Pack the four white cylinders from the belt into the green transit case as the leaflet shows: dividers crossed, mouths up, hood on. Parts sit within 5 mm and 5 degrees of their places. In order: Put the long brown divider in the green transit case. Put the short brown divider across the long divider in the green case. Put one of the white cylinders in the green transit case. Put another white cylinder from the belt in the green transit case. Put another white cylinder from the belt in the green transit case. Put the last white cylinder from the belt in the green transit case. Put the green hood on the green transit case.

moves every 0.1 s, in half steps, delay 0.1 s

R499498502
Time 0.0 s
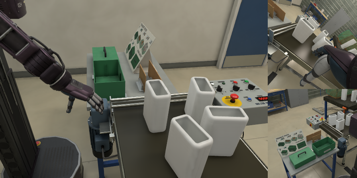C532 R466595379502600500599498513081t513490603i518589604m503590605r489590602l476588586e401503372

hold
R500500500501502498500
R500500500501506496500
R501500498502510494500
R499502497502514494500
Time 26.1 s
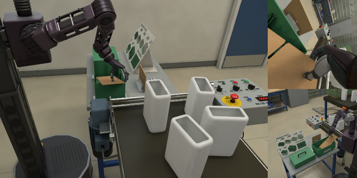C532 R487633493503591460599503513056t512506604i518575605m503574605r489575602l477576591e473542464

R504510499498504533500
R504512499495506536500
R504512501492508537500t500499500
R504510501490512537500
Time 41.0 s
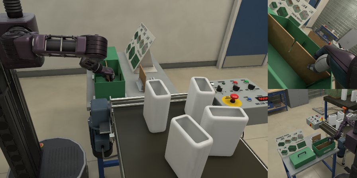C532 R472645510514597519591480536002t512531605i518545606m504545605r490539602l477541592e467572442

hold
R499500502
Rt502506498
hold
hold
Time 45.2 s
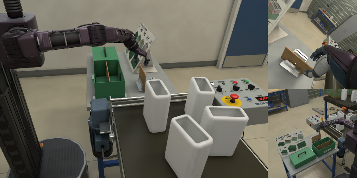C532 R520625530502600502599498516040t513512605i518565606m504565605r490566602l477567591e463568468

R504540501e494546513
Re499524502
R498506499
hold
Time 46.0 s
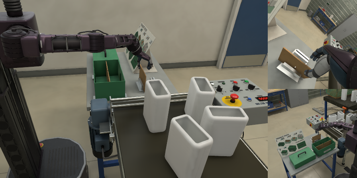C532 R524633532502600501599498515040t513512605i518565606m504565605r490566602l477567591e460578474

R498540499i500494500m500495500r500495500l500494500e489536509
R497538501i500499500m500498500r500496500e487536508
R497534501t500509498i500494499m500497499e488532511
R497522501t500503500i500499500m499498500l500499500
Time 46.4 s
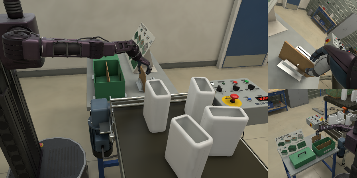C532 R524641531502600500599498515029t513518605i518559606m504560605r490560602l477561591e458586475

Rt500510498i500493499m500497499
R498500499499500497500t500498500i500501500m500499500
R498498499t500503500i500495500m500495500r500495500l500495500
Ri500496500
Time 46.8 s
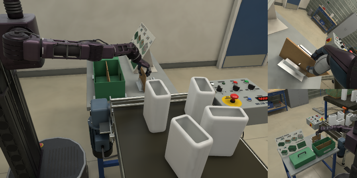C532 R524645531502600500599498515018t513525604i518554605m504557605r490558602l477560591e457589476

Rm500496500r500495500l500495500
Rt500503500i500495500m500495500r500495500l500495500
Rt499503500i500496500m500495500r500495500l500495500
Ri500496500r500495500l500495500
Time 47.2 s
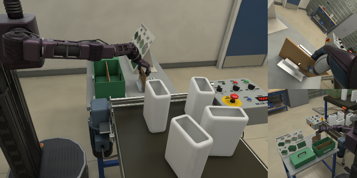C532 R524644531503600499599497515012t513526604i518550605m503552605r490553602l477554591e457589476

Rt500503500i500495500m500495500r500495500l500495500
Rt500503500i500495500m500495500r500495500l500495500
Rt500503500i500495500m500495500r500494500l500495500
Rt500504500m500496500l500496500
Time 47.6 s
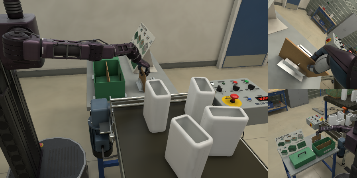C532 R524644531503600499599497515004t513529604i518545606m503546605r490547602l477548592e457589476

Rt501506498i500496498m500499499r500494500l500495500
Rt502520492i499490495m500496497r500497498
Rt504531483i498484491m501493495r501495497
Rt505532482r501494497l501498499
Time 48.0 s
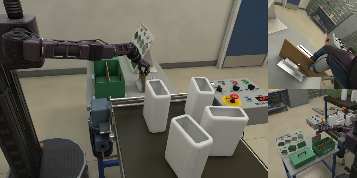C532 R524644531503600499599497515000t513530604i518543605m503544605r489543603l476542592e457589476

Rt505532482i498483491m501492496r501495498
hold
Rr501494497
hold
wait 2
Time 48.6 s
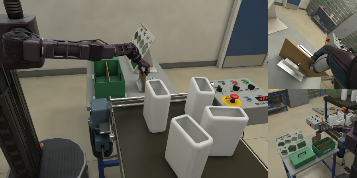C532 R524644531503600499599497515000t513532604i518542605m505543604r489543603l476542591e457589476

hold
R496496499
hold
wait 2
R498468499
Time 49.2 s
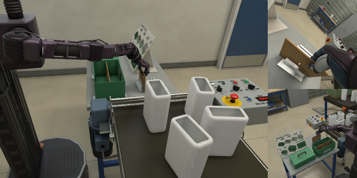C532 R524644531503600499599497515000t513532604i518542605m505543604r489543603l476542591e458588475

R498436499500498500500
R487410500500490500500
R475402500500482500500
R460410500502472501500
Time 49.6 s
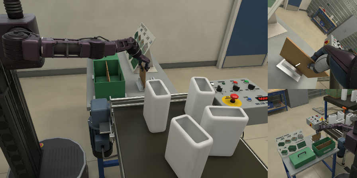C532 R523634531503600499598497518000t513532604i518543605m505543604r489541602l477541591e461583471

R452426499500466500500t503530483i498480490
R446438498499462502500
R446446498499460502500e513466447
R446452500501460503500
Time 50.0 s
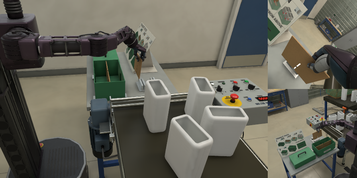C532 R516620531504600500594497535000t514533603i518544606m505543604r489540601l477541591e465575459

R444456499500460500500
R444466499500460500500
R448472500500460500500
R448482500501462503500
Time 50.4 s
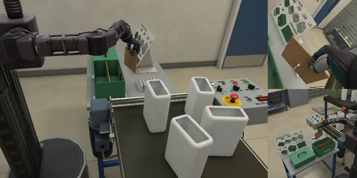C532 R504610531504600501579496562000t514533603i518544606m505543604r489540601l477541591e466570450

R445490501499460502500
R446496500499460502500t501529484i498478489
R446496500500460500500
R448498500502462501500
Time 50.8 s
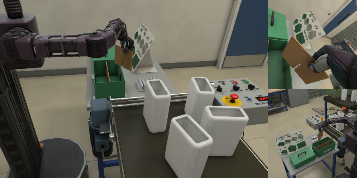C532 R494608531502600502559497580000t514533603i518544606m505543604r489540601l477541591e467570445

R445498501500462500500e499500483
R447500502499462502500e500502487
R447500502499460502500
R449500501500462500500
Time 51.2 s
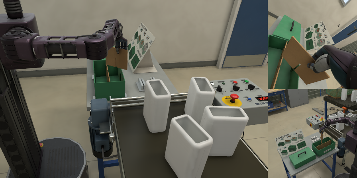C532 R484607531502600503536496593000t514533603i517544606m505542604r489540601l477541591e467570441

R451500501500464500500
R460498500500472500500
R468498500500478500500
R481500500500488500500
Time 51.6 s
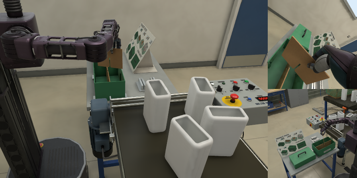C532 R475607531501600504513496599000t514533603i517544606m505542604r489540601l477541591e467572440

hold
hold
Rt500529483i498478488m499493497r501497499
hold
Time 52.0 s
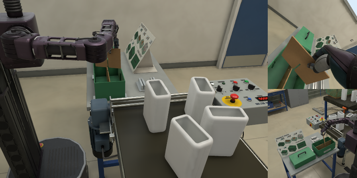C532 R473607531501600504508496600000t514533603i517544606m505542604r489540601l477541591e467573440

R497498501
R497500501502500501500
R497504503508494502500m500494497
R497510503513490504500
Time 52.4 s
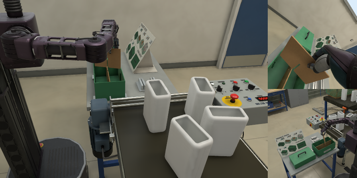C532 R473607531501600504508496600000t514533603i518544606m504543605r490540602l477541591e467573440

R497516503515488505500
R496520501514488502500
R497526501510492501500
R497530503504496501500
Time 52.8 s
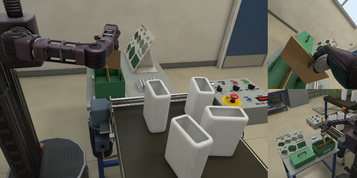C532 R472610531497599513500487599000t514533603i518544606m504543605r490540602l477541591e466578438

R497528503502492501500
R496522505500486500500
R498514506500478500500
R498514506498470499500t499529484
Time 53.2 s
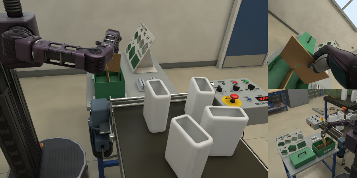C532 R472615531496599516495484599000t514533603i518544606m504543605r490540602l477541591e466583438

R498514508498466499500
R496516507498466499500t499528485i497476487
R496516505497472501500
R496516505497478501500i497475486m500495497r500499500
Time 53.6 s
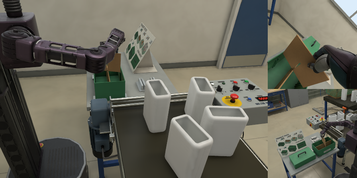C532 R472615532494599515477484596000t514534603i518546606m504542605r490538601l477541591e465585442

Ri497476487m500497498r500499500
R495516503498494499500i497477488
Rt498528484i497476487r501497498
hold
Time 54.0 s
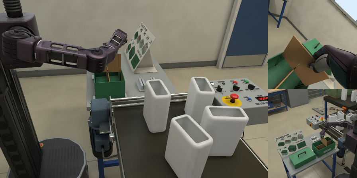C532 R472618533491599513466485593000t514534603i518545606m504543605r490539602l477541591e465586445

hold
R498500499502498501500
R500502500502496501500
R498502499503494499500
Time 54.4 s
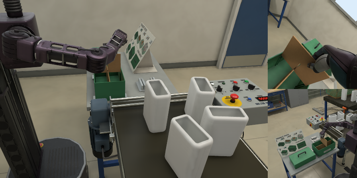C532 R472618533491599514465484592000t514534603i518545606m504543605r490539602l477541591e465587445

R498502499503494499500
R498504499
R498508499502498501500
R498510499t498527485i497477488r501495497
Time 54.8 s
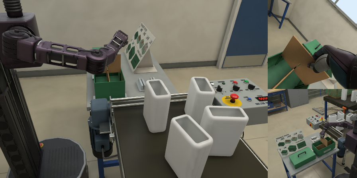C532 R472618533491599515462483591000t514534603i518545606m504543605r490540602l477541591e465588445

R500512500
R499512502
R499512502
R497512501
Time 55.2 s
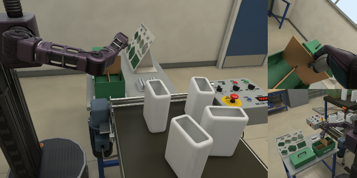C532 R473621532491598516462482591000t514534603i518545606m504543605r491540601l477541591e464589445

R497510501
R497510501
R497510501e500500500
Re501498498
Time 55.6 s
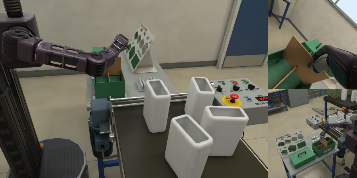C532 R473623533491598516462482591000t514534603i518545606m504543605r491540601l477541591e464591445

R497502501
hold
Rt497527485i497476487m500496499r500495497
hold
R497514501
R496534501
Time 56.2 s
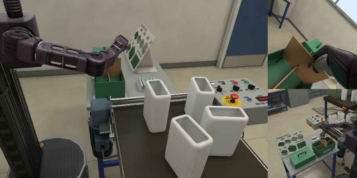C532 R473624533491598516462482591000t514534603i518545606m504543605r490539601l477541591e464590445

R494556500t497527485r501494496
R496566501
R497566501
R498558499
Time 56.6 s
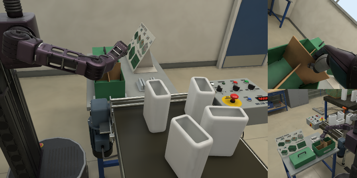C532 R472634532491598516462482591000t513534603i518545606m504543605r489539601l477541591e463596446

R498548499
R497536501t498525487i497478489r502494497e494512505
R496524501t498513495i499488495m500498499r501497499
R497510501t500499500i500501500m500501500r500501500
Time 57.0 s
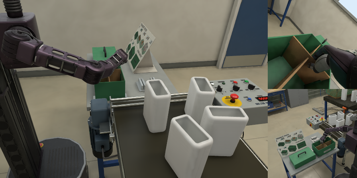C532 R472643532491598516462482591000t513534603i518545606m504543605r489539601l477541591e460601447

Rt500498500i500502500m500503500r499503500l500503500
Rt499496500i500505500m500505500r499506501l499504500
Rt499488500i500512500m500511500r498518502l499516501
Rt499477500i500522498m500519500r500521501l499524501
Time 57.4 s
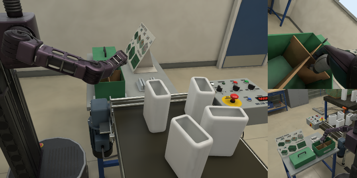C532 R472645532491598516462482591002t514531604i518547606m504545605r489541601l477542591e460601447

Rt499484501i499517499m500516500r500516500
Rm500512500r502509499
Ri499505500r501506500l501505500
Rt500501500
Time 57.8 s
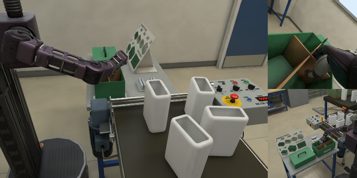C532 R472645532491598515462482591038t513513604i518565605m504562605r488561602l476565592e460601447

Rt500501500
Ri500501500
hold
Ri501500500
Ri501499500
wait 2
R496468501i501499500
R498436499
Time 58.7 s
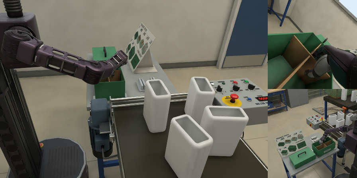C532 R472645533491598516462482591041t512513605i517567605m504566605r489566602l477568592e460601447

R503406490498504499500
R509400478498512499500i500499500
R518412455497524501500e515446440
R526436437497534501500
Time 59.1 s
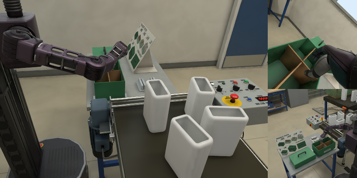C532 R473629531492599515465483592040t512513605i518566605m504566605r489566602l477568592e463593443

R529454427497538501500i499500500
R529460427496538501500
R531464428495538503500
R534466427495540503500
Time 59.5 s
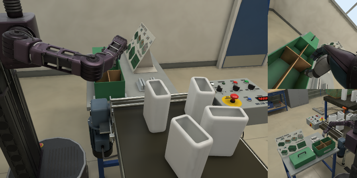C532 R479619517495599515488485598040t512513605i518566605m504566605r489566602l477568592e464586427

R536466425496540501500
R534462425496540501500e479462433
R534462427497538501500
R534462425497540501500
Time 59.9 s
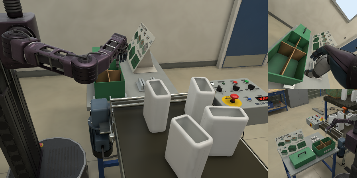C532 R486613504498599513512487598040t512513605i517566605m504566605r489566602l477568592e460580413

R534464425496540501500
R534464425496540501500
R534464425496538501500
R532464426496538501500
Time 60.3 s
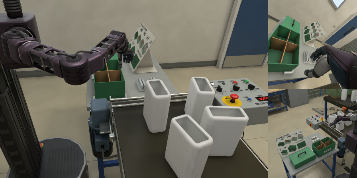C532 R494605487500599512542489590040t512513605i517566605m504566605r489566602l477568592e455575402

R531464428496540501500
R529464429496540501500
R529464429496540501500
R531464428496538501500e477474474
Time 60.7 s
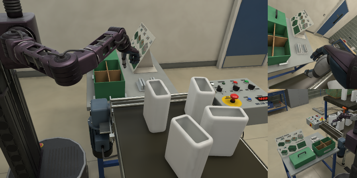C532 R501598471502600509565492576040t512513605i517566605m504566605r489566602l477568592e450571395

R534466427496538501500
R536468427495538503500
R537476424495540503500
R539482422496540501500
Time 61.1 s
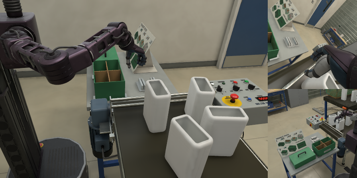C532 R508591456503600506582494557040t512513605i517566605m504566605r489566602l477568592e446567391

R539488418496540501500
R539492418494540500500
R539498418494536500500
R537504422496530499500
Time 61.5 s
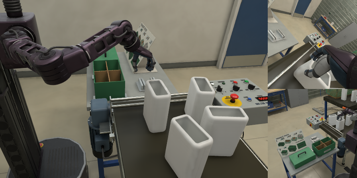C532 R515589442503600503593497535040t512513605i517566605m504566605r489566602l477568592e444566388

R530516440498520499500
R519526460
R507522483
hold
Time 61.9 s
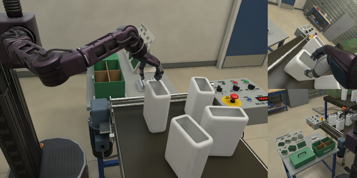C532 R522592427503600500598497518040t512513605i517566605m504566605r489566602l477568592e443567387

hold
hold
R497498501
R498502499
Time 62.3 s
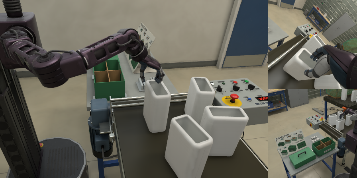C532 R522593426503600500598497518040t512513605i517566605m504566605r489566602l477568592e442567387

R500522494
R503544490500502500500t500505500i500495500m500495500r500495500l500497500
R503558490
R502560494t500505500i500495500m500495500r500495500l500497500e495514494
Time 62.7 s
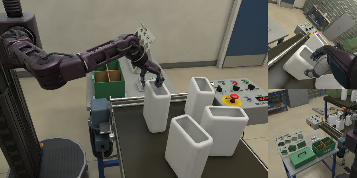C532 R523599425503600500598497517036t512515605i517563605m504564606r489564602l477566592e442569386

R501556498t500505500i500495500m500495500r500495500l500497500e494512494
R500548500500500500500t501509498i500496499m500497499l500495500
R497530501t500503500i500498500m500498500l500497500
R497510501t501511497i500494499m500496499l500497500
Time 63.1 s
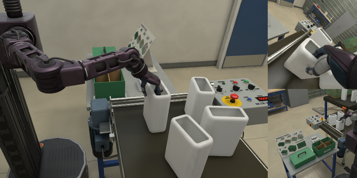C532 R523609424503600500599497517025t513521605i517558605m504559605r489559602l477563592e441572386

R497500501t500498500i500502500m499500500
Rt500507498i500497499m500498499r500495500l500493500
Rt501515495i500493498m500496499r500494500
Rt503527489i500485496m500492498
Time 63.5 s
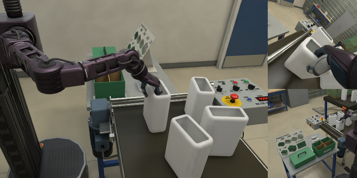C532 R523610424503600500599497517017t513527603i517556604m503557605r489556602l477557592e441572386

Rt503526487i500486495m500492497
Rt502518491i500488496m500493498r500497500l500497499
Ri499486494m500494498r500497500
Rt502517491r500497500l500497499
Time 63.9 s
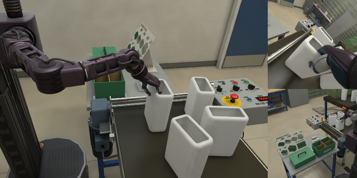C532 R523610424503600500599497517000t514539600i518550603m503550603r489551602l477553592e441572386

Rt502519490i499485494m500494498r500497500l500499500
Rt502519489m501494498
Rt502520489i499484494m501493498r501494498
Ri498483493r501494497
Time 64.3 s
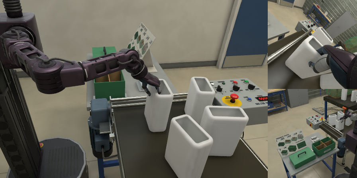C532 R523610424503600500598497517000t514539600i519549604m504549604r489549603l477552591e441572386

hold
R499484502t503522487i501483493m500493497r500496498l500499500
R499454504
R498420508r500499500
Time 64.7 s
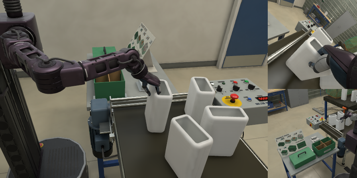C532 R523610424503600500598498517000t514538601i514549604m504548604r490547602l477552591e441572386

R494392511t503523487i503481492l500499500
R491382516
R486384523r501497499e508452513
R473408544e505446512
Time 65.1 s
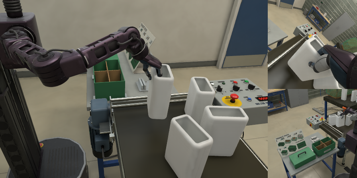C532 R523589426503600500599497517000t514539601i514549604m503548604r489546602l477550591e443567387

R459436569e499442510
R447466588499498497500e497448510
R443484599e496448511
R441494601e500446519
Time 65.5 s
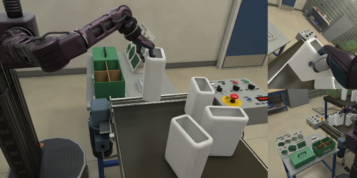C532 R515578440504600499598497517000t514539601i514549604m503547604r490545601l477550591e443556390

R439498600501498498500t502523486i503481491m500494498r500499500l500499500e502444526
R439498598e507448532
R441500599e512448542
R441504601501500498500e515448551
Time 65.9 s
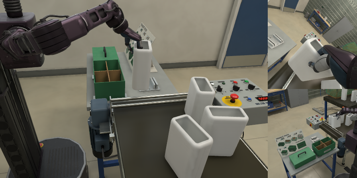C532 R505577457505600500598495518000t514539601i514549604m503547604r490545602l477550591e444545395

R441508601501498498500e517454558
R441510601501498498500e514450567
R441514601e516454574
R439518598501498498500t501524485i502480490l500499500e518462581
